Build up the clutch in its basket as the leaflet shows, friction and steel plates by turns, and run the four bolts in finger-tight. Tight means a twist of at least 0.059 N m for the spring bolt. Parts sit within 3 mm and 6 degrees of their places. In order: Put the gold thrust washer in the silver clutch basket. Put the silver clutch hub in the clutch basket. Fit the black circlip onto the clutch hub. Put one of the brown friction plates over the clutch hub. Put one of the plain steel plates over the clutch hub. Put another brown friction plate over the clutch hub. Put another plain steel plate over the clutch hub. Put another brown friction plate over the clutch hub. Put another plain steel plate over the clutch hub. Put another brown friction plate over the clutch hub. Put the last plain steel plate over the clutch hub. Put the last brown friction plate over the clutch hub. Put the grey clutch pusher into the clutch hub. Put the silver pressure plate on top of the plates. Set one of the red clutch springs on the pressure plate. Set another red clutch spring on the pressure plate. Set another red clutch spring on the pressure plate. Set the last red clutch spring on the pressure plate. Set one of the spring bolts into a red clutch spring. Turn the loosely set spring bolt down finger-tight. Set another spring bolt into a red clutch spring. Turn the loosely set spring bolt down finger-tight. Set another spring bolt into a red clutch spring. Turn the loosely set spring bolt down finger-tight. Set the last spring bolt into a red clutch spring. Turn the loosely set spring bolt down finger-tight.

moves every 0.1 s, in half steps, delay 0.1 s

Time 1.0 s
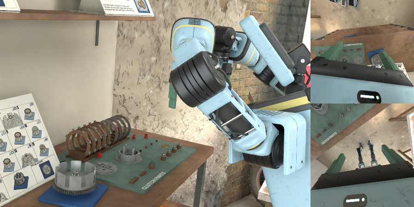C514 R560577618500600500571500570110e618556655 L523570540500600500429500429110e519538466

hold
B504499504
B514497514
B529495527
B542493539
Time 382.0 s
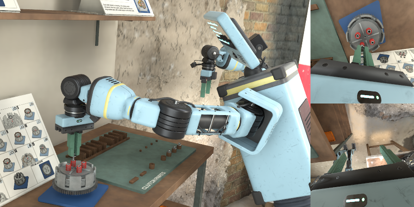C514 R572606750500600500537501593100e644573767 L441620549501600500425500434009e513577523

hold
hold
hold
L500502502
L500504502
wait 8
L500502500
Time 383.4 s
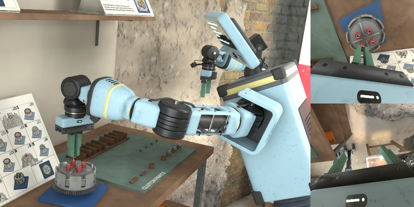C514 R572606750500600500537501593100e644573767 L441620549501600500425500434009e512577523

hold
L500504500
hold
L500502500
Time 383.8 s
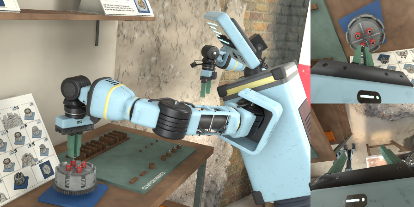C514 R572606750500600500537501593100e644573767 L441621549501600500425500434009e513577523

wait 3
L500502500
hold
L500502500
L500504500
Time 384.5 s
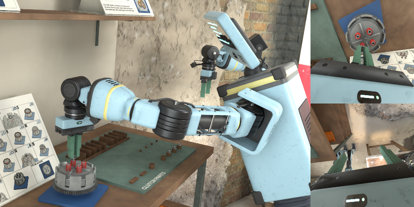C514 R572606750500600500537501593100e644573767 L441621549501600500425500434009e513578523

hold
L500502500
hold
hold
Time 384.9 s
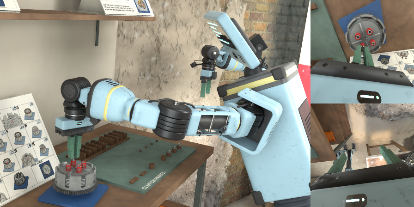C514 R572606750500600500537501593100e644573767 L441622549501600500425500434009e513578523

hold
L498500500
L500502500
L500502502
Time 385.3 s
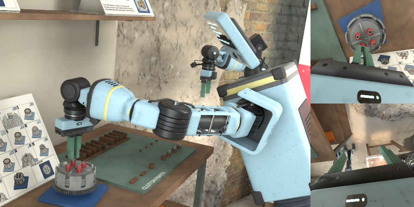C514 R572606750500600500537501593100e644573767 L441622549501600500425501434009e512578523

L500504500
L500506500
hold
hold
L500506500
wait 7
L500506500500516500500
L500506500500536500500
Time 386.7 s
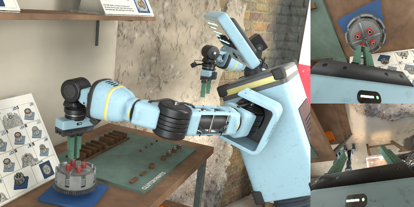C514 R572606750500600500537501593100e644573767 L441622549500600500425500434009e513578523

L500506500500556500500
L500506500500572500500
L500506500500580500500
L500506500500580500500e500498500
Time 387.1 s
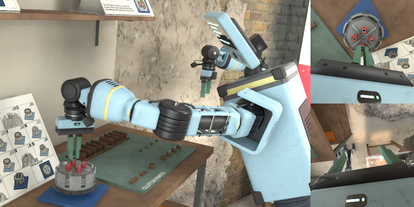C514 R572606750500600500537501593100e644573767 L441622549500600500406500467009e513578523

L502506500500582500500
L502506500500582500500
L502506500500580498500
L502506500498580498500
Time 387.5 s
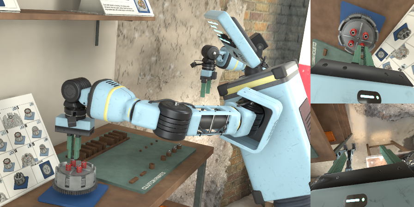C514 R572606750500600499537501593100e644573767 L441622549499600500403499526009e513578523

L502506500498582498500
L502506500500580498500
Re500500498 L502506498500580500500e502496498
L502506498500578500500
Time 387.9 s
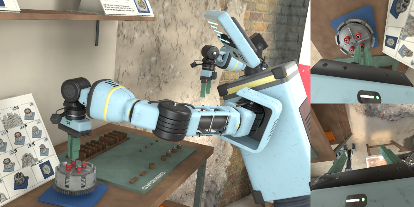C514 R572606750500600499537501593100e644573767 L441622549499600500434500576009e512579523

L504506498500564498500
L502506498500548498500
L502506498500526498500
hold
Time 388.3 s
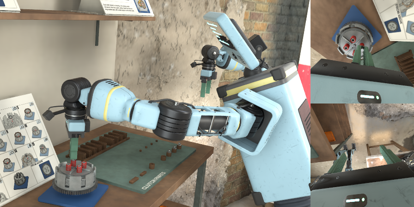C514 R572606750500600500537501593100e644573767 L440622549499600500476499597009e513578523

hold
hold
hold
L504506498498518498500
L504506498498540498500
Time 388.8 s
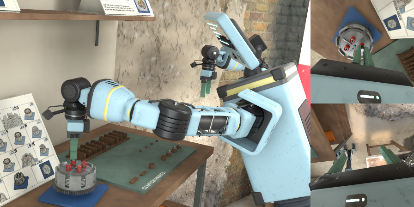C514 R572606750500600500537501593100e644573767 L440622549499600500482499598009e513578523

L502506498500564498500
L502506498500582498500
L502506498500590500500
L502504498500592500500e502496498
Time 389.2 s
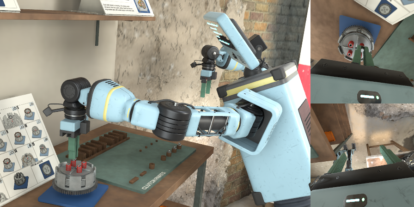C514 R572606750500600499537501593100e644573767 L440622549499600500532500595009e512578523

L504506498498592500500
L502506498498592500500
L502506498498590498500
L502504496500590498500
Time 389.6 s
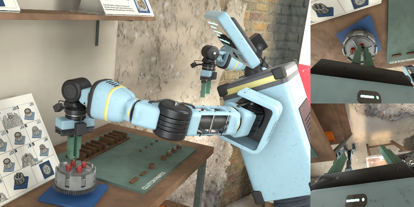C514 R572606750500600499537501593100e644572767 L440622549499600500585501553009e513578523

L502504496500592498500
L502504496498592498500
L502504496498592500500
Re500502500 L502504496500590500500e502496498
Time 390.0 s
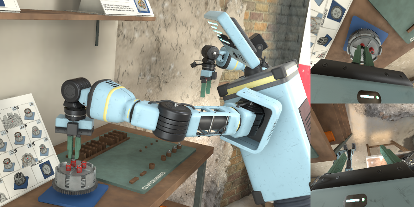C514 R572606750500600499537501593100e644572767 L441622549500600501599500488009e512579523

L500504496500590500500
L500504496498590500500
L500504496498592500500
L500504496498592500500
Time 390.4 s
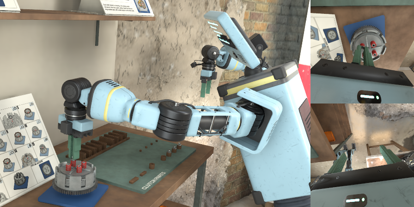C514 R572606750500600499537501593100e644572767 L441622549500600501570501429009e513578523

L500504498500592500500
L500504498500588500500
L500504498498572500500
L500504498498552500500e498494500
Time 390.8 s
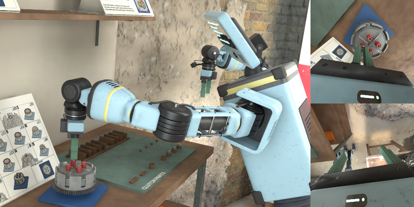C514 R572606750500600500537501593100e644572767 L441622549500600501512501401009e513579523

Re498502500 L498504498500528500500
L498504498500510500500
L500504498
hold
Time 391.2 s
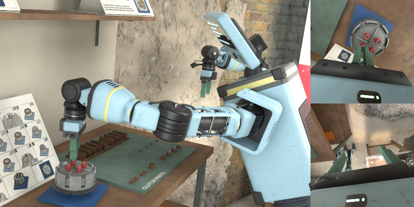C514 R572606750500600500537501593100e644573767 L441622549500600500494500400009e513579523

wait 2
L500502500
L500500500500500498514
L500500498500500498510
hold
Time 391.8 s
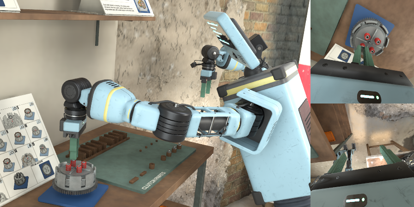C514 R572606750500600500537501593100e644573767 L441622549500600500494500400016e513579523

L500500500
L500500500500496500500
L500500500500478500500
L500500500500454500500e502494498
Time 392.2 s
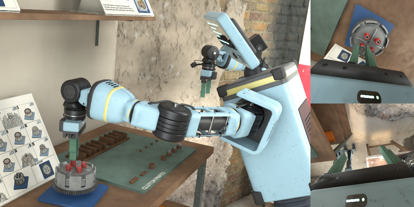C514 R572606750500600500537501593100e644573767 L441622549501600500495500400019e512579523

L500500500500426500500
L500500500500404500500
L500502500500394500500
L500500500500392500500
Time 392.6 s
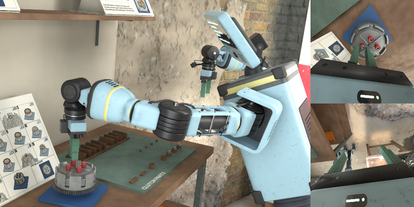C514 R572606750500600499537501593100e644572767 L441622549501600500545500410019e513578523

L500500500500392500500
Re500502500 L500500500500392500500e500494500
L500500500500392500500
L500498502500392500500
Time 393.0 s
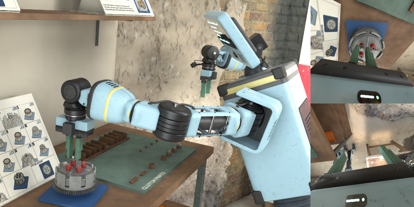C514 R572606750500600500537501593100e644572767 L441623549500600500596500470019e513578523

L500500500500392500500
L500500500500392500500
L500500500500392500500
Re500502500 L500500500500392500500e500494500
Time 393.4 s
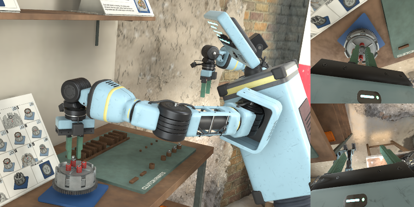C514 R572606750500600500537501593100e644572767 L441622549500600501588500548019e513579523

L500500500500394500500
L500500500500394500500
L500500500500394500500
L498500500500392500500
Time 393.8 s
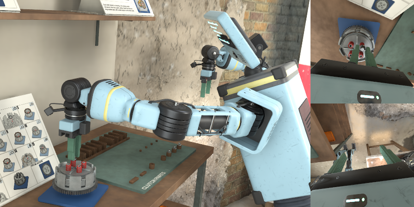C514 R572606750500600500537501593100e644572767 L441622549500600500526500597019e513578523

L500500500500392500500
Re500502500 L500500500500392500500e500494500
L500500500500392500500
L500500500500392500500
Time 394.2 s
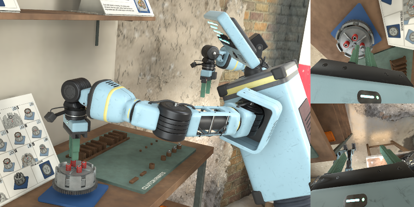C514 R572606750500600500537501593100e644573767 L441622549500600500448500586019e513578523

L500502500500392498500
L500500500500392500500
L500500500500394500500
Re500502500 L500500500500396500500e500494500
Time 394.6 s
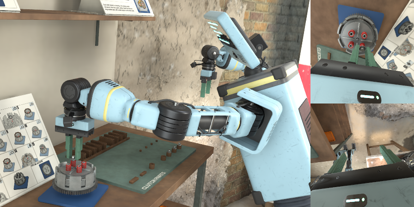C514 R572606750500600500537500593100e644573767 L441622549500600500402500522019e513578523

L500500500500414500500
L500498500500440500500
L500500500500466500500
hold
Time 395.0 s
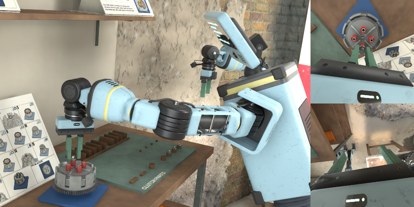C514 R572606750500600500537501593100e644573767 L441622549500600500408500460019e513578523

hold
hold
hold
L500500500500500500481
hold
